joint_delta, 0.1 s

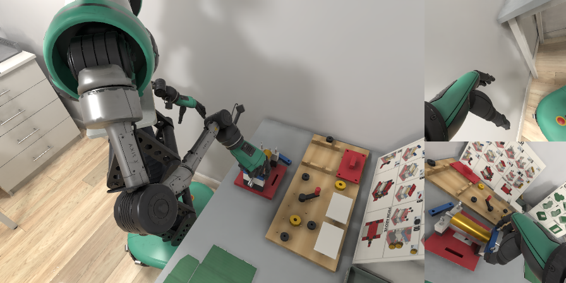R joints -3 47 -43 124 -8 -91 99, 318 -233 880, 2 0 -100, 71 -70 1, 44, tips 15 6 124, 15 86 125, 6 45 63, -10 43 56, -22 42 51. L joints -50 11 0 110 1 -23 10, 185 247 744, 0 0 -100, -100 0 0, 96, tips 15 12 123, 21 -106 124, 4 -106 125, -13 -107 122, -28 -104 102. Torso joints 411. Base. Camera 126 -722 1579, 10 69 -72, 97 -24 -9

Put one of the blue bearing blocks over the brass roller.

R500500500499499501500505t500496500i500504500m500500500r500500500l500500500
